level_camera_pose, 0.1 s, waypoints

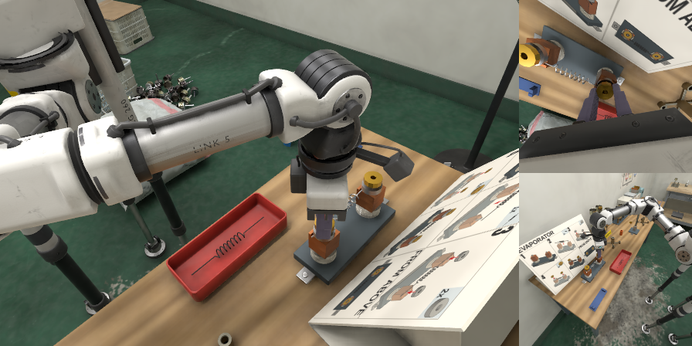R 52 425 322, -1 100 0, -11 0 -99, 27. Camera 527, -7 70 71, 99 10 0
R513606330499600500489500401027

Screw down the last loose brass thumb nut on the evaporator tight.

R514606330500600500467500406018
